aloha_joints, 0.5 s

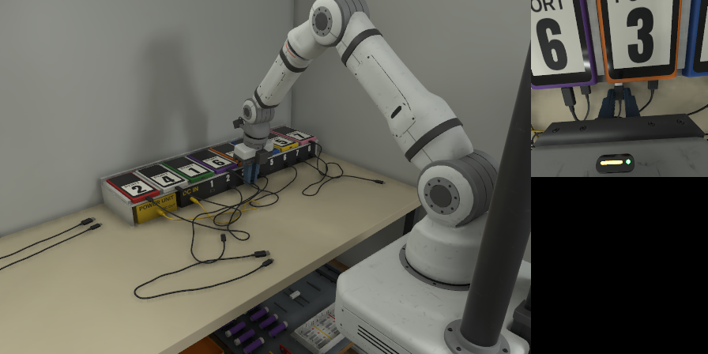R joints 3 46 92 2 31 -6, 687 -28 30, 17 1 -98, 3 -100 0, 15. Torso joints 544. Base. Camera -250 708 600, 69 -58 -43, -65 -76 0
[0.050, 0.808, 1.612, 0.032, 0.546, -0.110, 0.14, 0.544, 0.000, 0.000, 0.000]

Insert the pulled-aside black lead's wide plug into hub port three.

[0.051, 0.816, 1.594, 0.035, 0.556, -0.112, 0.00, 0.544, 0.000, 0.000, 0.000]
